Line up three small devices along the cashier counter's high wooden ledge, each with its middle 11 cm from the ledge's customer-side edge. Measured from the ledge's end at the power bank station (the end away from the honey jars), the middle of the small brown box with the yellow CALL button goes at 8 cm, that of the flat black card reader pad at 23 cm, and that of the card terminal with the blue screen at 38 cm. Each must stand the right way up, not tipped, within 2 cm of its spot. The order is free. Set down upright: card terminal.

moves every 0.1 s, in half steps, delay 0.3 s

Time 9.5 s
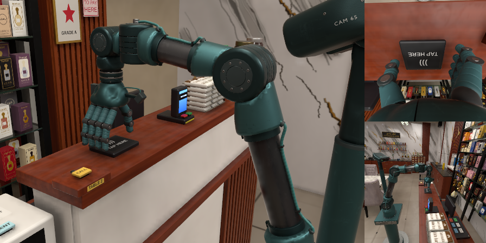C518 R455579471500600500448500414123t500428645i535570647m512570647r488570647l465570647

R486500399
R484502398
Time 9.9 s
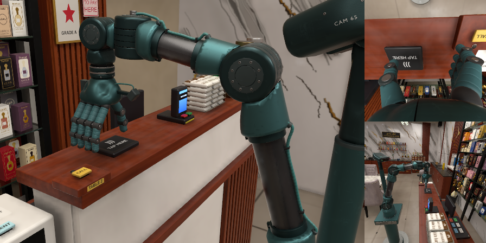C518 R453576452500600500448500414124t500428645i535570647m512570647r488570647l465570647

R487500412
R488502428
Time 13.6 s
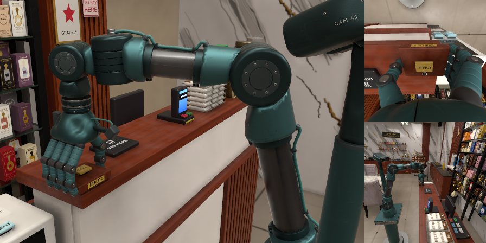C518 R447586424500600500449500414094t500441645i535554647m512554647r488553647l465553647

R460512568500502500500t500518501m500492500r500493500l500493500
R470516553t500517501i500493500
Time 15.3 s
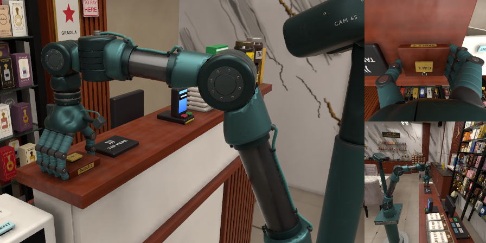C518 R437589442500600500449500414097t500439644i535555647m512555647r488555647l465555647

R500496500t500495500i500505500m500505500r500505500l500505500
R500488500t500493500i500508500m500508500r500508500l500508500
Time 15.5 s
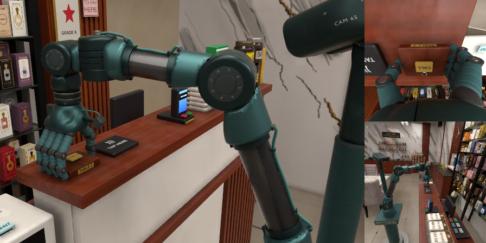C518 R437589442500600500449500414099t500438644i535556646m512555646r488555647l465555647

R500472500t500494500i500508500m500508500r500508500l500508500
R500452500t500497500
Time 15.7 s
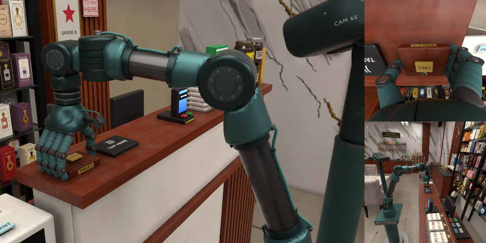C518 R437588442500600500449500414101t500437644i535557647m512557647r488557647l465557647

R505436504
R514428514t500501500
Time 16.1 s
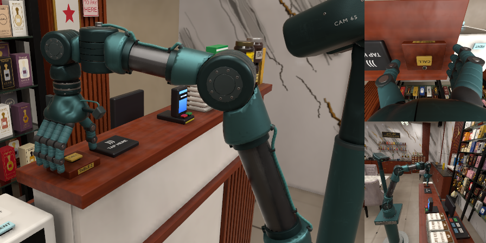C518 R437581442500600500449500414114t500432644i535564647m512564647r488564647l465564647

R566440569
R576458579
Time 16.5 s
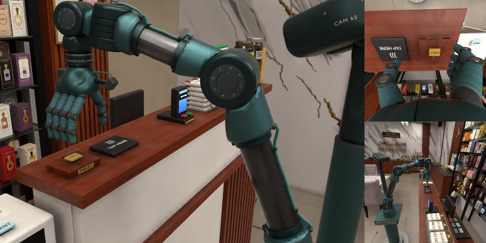C518 R444567450500600500449500414113t500433644i535565647m512564647r488564647l465564647

R578496584
R577500586
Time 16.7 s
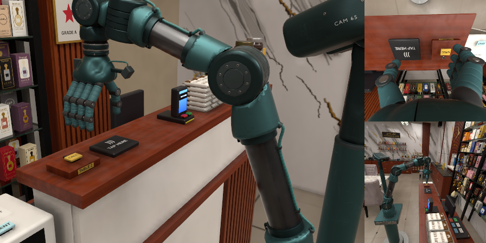C518 R454562460499600500449499414113t500433644i535565647m512564647r488564647l465564647

R577500588
R575502587
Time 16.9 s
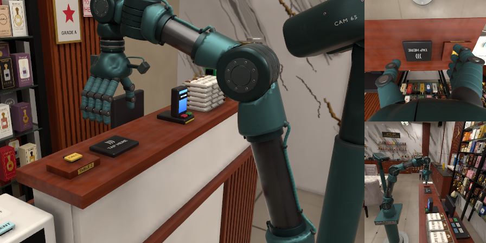C518 R462562469499600500449499414113t500433644i535565647m512564647r488564647l465564647

R572500588
R572500590
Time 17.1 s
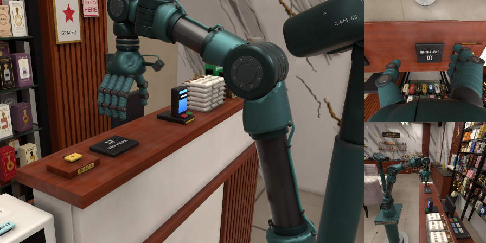C518 R468562475499600500449499414113t500433644i535565647m512564647r488564647l465564647

R570500589
R568500589
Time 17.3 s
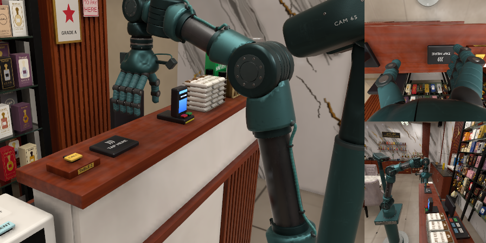C518 R478562487499600499449499414113t500433644i535565647m512564647r488564647l465564647

R566502592
R566502594
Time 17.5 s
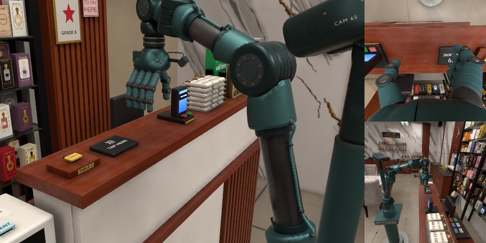C518 R483562494499600499449499414113t500433644i535565647m512564647r488564647l465564647

R566500594
R563500591
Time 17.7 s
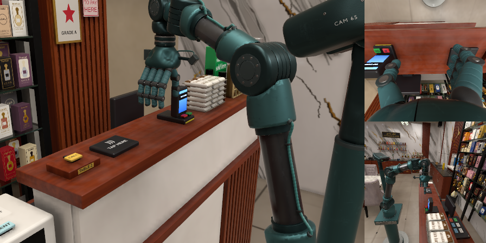C518 R492562505499600500449499414113t500433644i535565647m512564647r488564647l465564647

R558500585
R550502574
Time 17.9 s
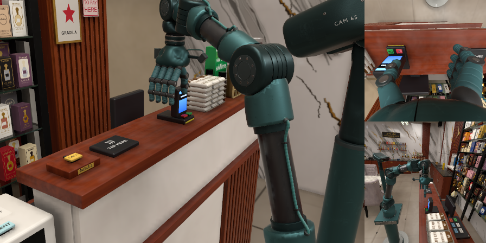C518 R499562515499600499449499414113t500433644i535565647m512564647r488564647l465564647

R537502556
R524500539
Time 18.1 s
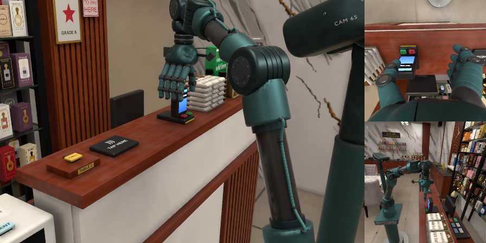C518 R504562522499600500449499414113t500433644i535565647m512564647r488564647l465564647

R514500520
R505500508
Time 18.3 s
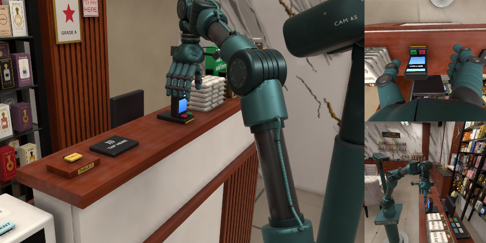C518 R508562529499600500449499414113t500433644i535565647m512564647r488564647l465564647

hold
hold
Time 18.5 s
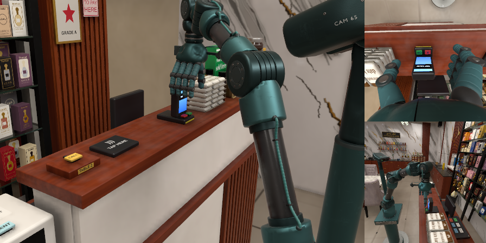C518 R511562532500600500449500414113t500433644i535565647m512564647r488564647l465564647

hold
R487506506t500504500i500497500m500497500r500497500l500497500
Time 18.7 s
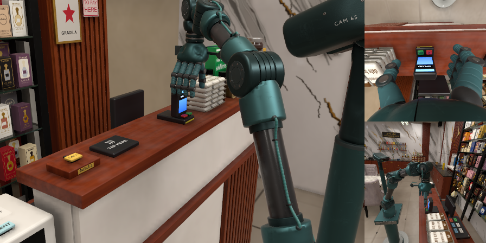C518 R511562533500600500449500414113t500433644i535565647m512564647r488564647l465564647

R476512515t500508500i500493500m500493500r500494500l500494500
R464524523t500511500i500490500m500490500r500491500l500491500
R459530524t500507501i500499500m500499500r500499500l500499500
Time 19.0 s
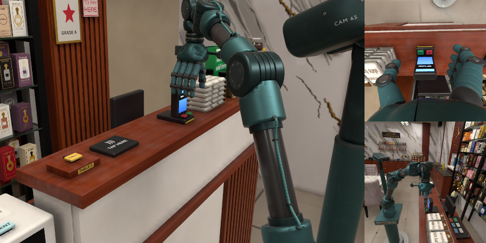C518 R511562533500600500449500414113t500433644i535565647m512564647r488564647l465564647

R460536522i500499500m500499500r500499500l500499500
R470532519t500496500i500498500m500498500r500499500l500499500
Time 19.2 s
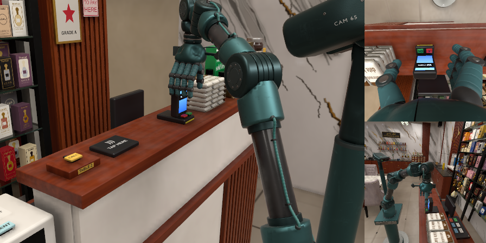C518 R509563534500600500449500414107t500436644i535562647m512561647r488562647l465561647

R480522514t500499500i500495500m500495500r500496500l500496500
R487514506t500503500i500495500m500495500r500496500l500496500
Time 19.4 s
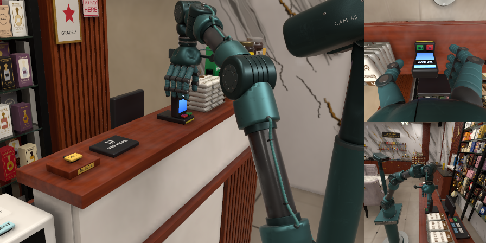C518 R504566537500600500449500414098t500441644i535557647m512557647r488558647l465557647

R495506502r500496500l500496500
Rt500504500i500498500r500497500l500497500
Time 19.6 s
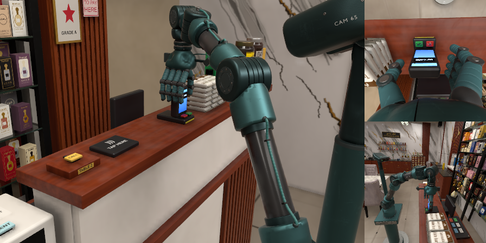C518 R501570539500600500449500414099t500441645i535557647m512557647r488558647l465558647

Rt500504500
Rt500501500r500499500l500500499
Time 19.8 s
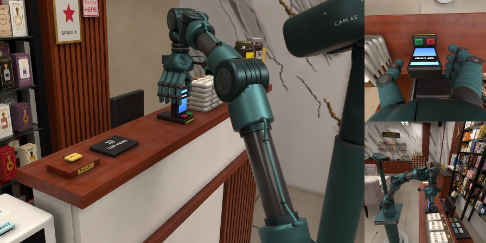C518 R500571539500600500449500414096t500440645i535554647m512554647r488556647l465555647

Rt500509500i500495500m500495500r500496500l500496500
Rt500502500i500497500m500497500r500497500l500498500
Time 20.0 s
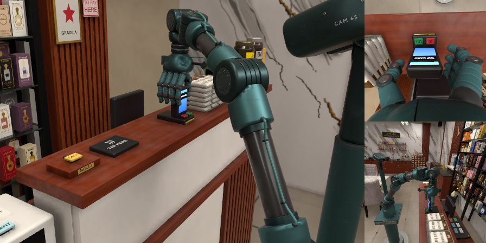C518 R500572540500600500449500414092t500442645i535553647m512553647r488554647l465553647

Rt500504499i500494500m500494500r500495500l500495500
Rt500506499i500493500m500493500r500493500l500493500
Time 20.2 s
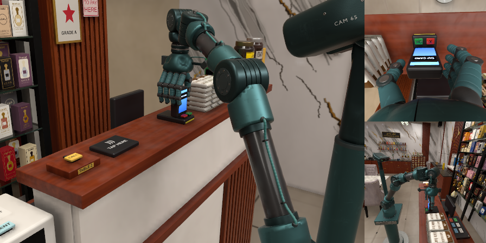C518 R500571540500600500449500414089t500444645i535552647m512552647r488552647l465552646

Rt500509500i500490500m500490500r500490500l500490500
Rt500510500i500489500m500489500r500489500l500489500
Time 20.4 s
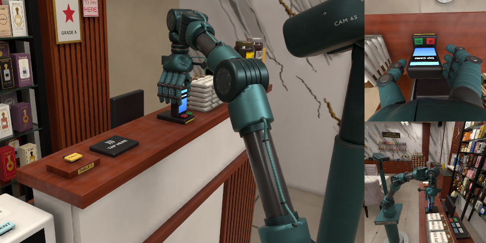C518 R500571540500600500449500414085t500447645i535550647m512550647r488550647l465551647

Rt500509500i500490500m500490500r500489500l500489500
Rt500508500i500495500m500495500r500495500l500495500
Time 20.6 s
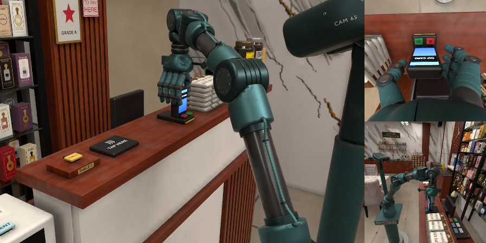C518 R500571540500600500449500414076t500450644i535544647m512544647r488545647l465545647

Rt500502500i500496500m500501500r500495500l500495500
Rt500504500m500497500r500498500l500498500
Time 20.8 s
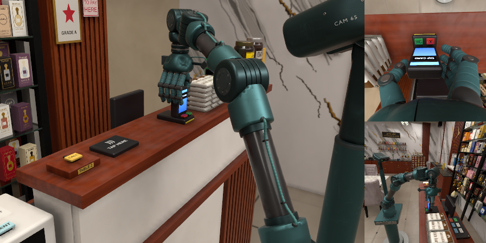C518 R500571540500600500449500414067t500454645i535539647m512539647r488540647l465540647

Rt500513498i500495499m500493499r500494499l500495499
Rt500521497i500493499m500490499r500491499l500494499
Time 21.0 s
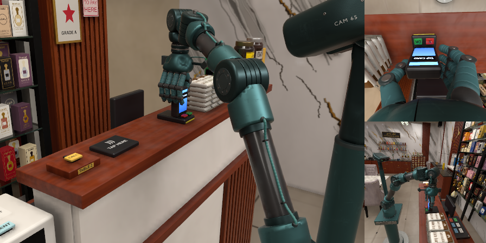C518 R500571540500600500449500414063t500456645i535535647m512538647r488537647l465535647

Rt500520497
R498494499t500523496i500491499m500486498r500485498l500492499
R499482497m500484498r500484498l500493499
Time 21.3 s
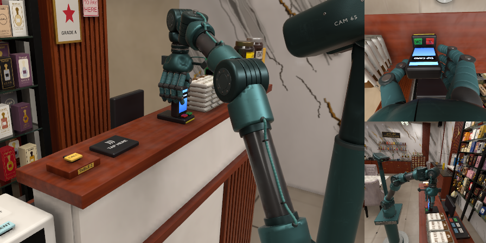C518 R500572540500600500449500414061t500458644i535531646m512537647r488537647l465532646

R495474490t500520496
R487474478t500518497i500499500l500498500
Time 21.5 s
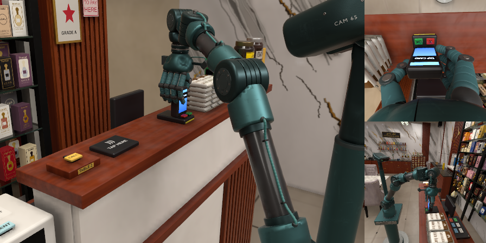C518 R500571540500600500449500414060t500459644i535527646m512538647r488538647l465529646

R473478458t500516498m500485498r500485498l500500501
R461486439t500514498i500502501m500486498r500486498l500502501
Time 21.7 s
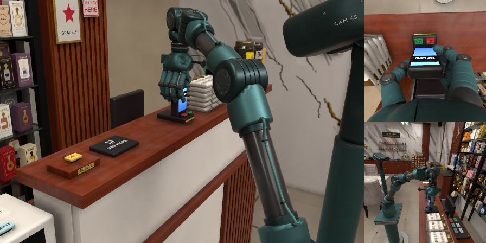C518 R499569539500600500449500414060t500459644i535523645m512538647r488538647l465524645

R453492423t500512498
R450498420i500502500m500487498r500487498l500502500
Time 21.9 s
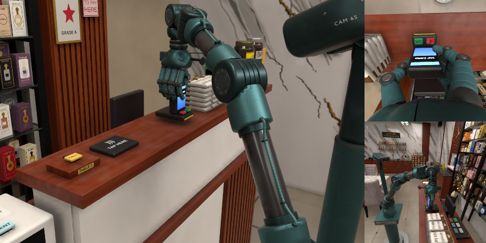C518 R498567537500600500449500414060t500459644i535523645m512538647r488538647l465524645

R449498418t500511498
R448500419m500488498r500488498
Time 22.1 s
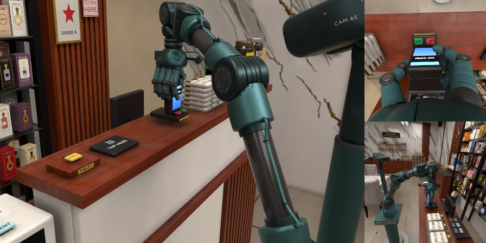C518 R492567528500600500449500414061t500459644i535524646m512538647r488538647l465525646

R454504428t500514498
R462512439t500516498r500488498l500499500
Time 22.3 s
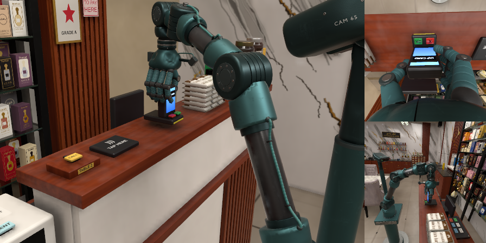C518 R487567519500600500448500414061t500458644i535525646m512537647r488537647l465526646

R475516457t500517498i500499500m500488498
R484518473r500487498
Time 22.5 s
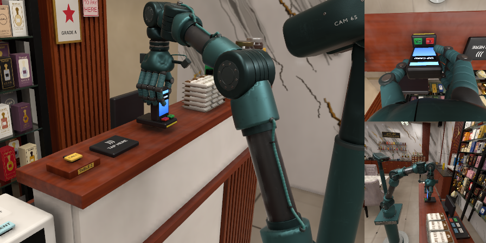C518 R482567511500600500449500414061t500458644i535525645m512537647r488537647l465526646

R491514488
R497508497
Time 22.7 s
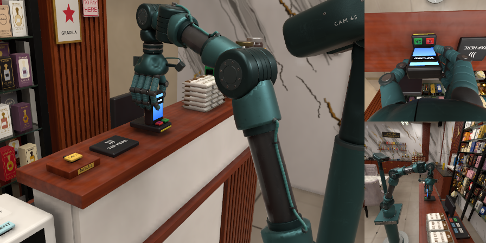C518 R479569506500600500449500414061t500458644i535525645m512537647r488537647l465526646

R500502500
Rt500515498r500488498
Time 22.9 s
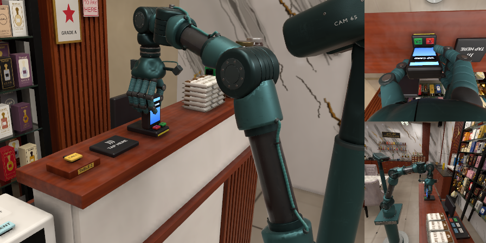C518 R478571505500600500449500414060t500458644i535524645m512537647r488537647l465525646

hold
hold
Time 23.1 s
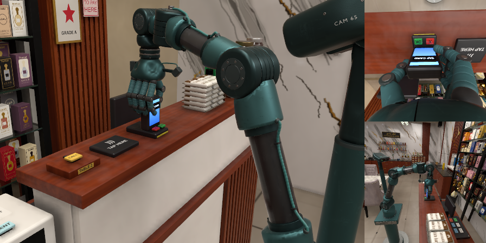C518 R478571505500600500449500414060t500458644i535524645m512537647r488537647l465525646

R500502500t500507499m500494499r500494499
Rt500501500m500500501r500500501
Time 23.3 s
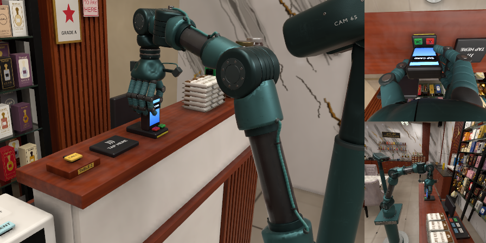C518 R478571505500600500449500414060t500458644i535524645m512537647r488537647l465525646

R500500500t500499500i500501500m500501500r500501500l500501500
Rm500501500r500501500
Rt500499500i500502500m500501500r500501500l500502500
Rt500499500i500502500m500501500r500501500l500502500
Rt500495500i500506500m500505500r500504500l500506500
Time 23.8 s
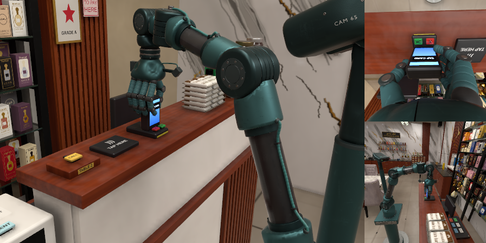C518 R478571505500600500449500414064t500456644i535525645m512538647r488539647l465526646

Rt500491500i500513501m500508500r500507500l500513501
R500494500t500488500i500519501m500510500r500510500l500519501
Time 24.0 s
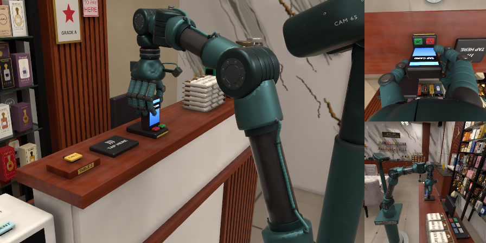C518 R478571505500600500449500414065t500456644i535526645m512539647r488539647l465527646

R500484500t500489500i500521501m500510499r500511499l500520500
R503464499t500493500m500506499r500507499l500514500
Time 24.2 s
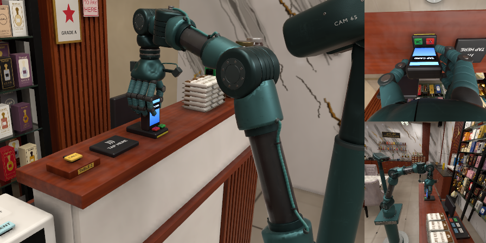C518 R478571505500600500449500414068t500454644i535528646m512541647r488541647l465530646

R508450495t500497500
R530444483t500500499
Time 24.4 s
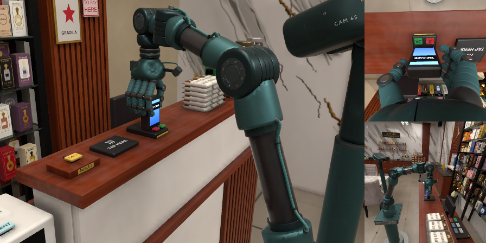C518 R478570505500600500449500414083t500447645i535543647m512549647r488548647l465545647

R552448468t500502500
R576462455i500501500
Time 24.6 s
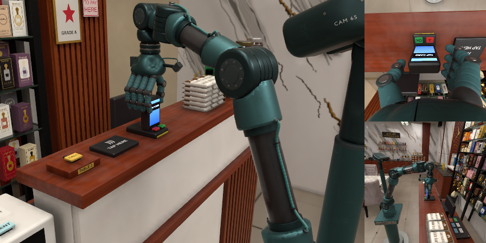C518 R478566505500600500449500414089t500444645i535550647m512551647r488551647l465550647

R584480450
R571492458
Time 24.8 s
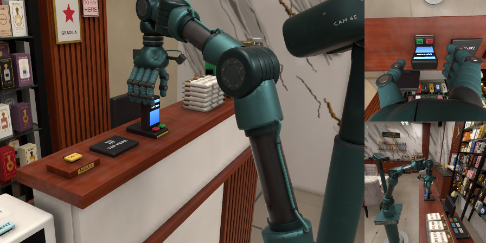C518 R483559502500600500449500414088t500445644i535551647m512552646r488552647l465552647

R544498473
R521500489
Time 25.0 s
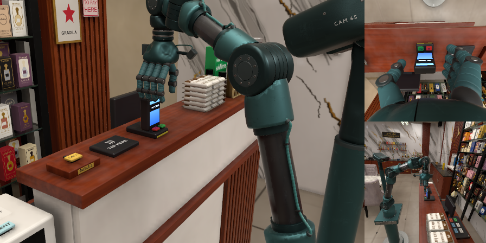C518 R492557496499600500449500414088t500446644i535551647m512552646r488552647l465552647

hold
R500500500
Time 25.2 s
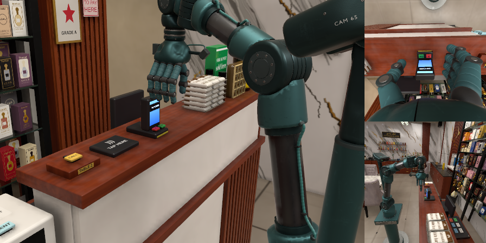C518 R497557493500600500449500414088t500446644i535552647m512552646r488552647l465552647

hold
hold
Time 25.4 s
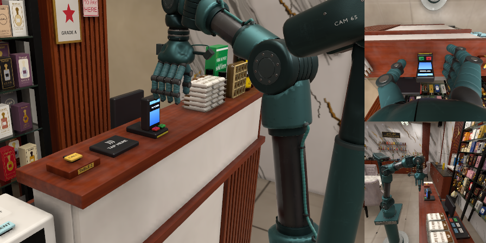C518 R498557493500600500449500414088t500446644i535552647m512552646r488552647l465552647

hold
hold
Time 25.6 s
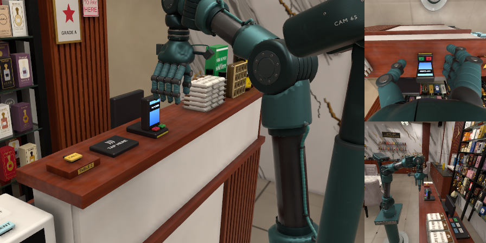C518 R498557493500600500449500414088t500446644i535552647m512552646r488552647l465552647

hold
hold
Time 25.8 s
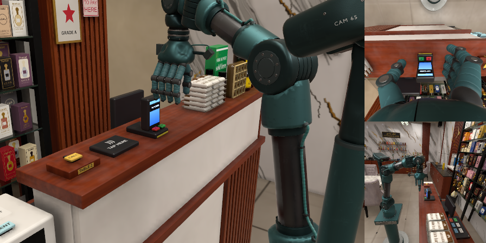C518 R498557493500600500449500414088t500446644i535552647m512552646r488552647l465552647

hold
hold
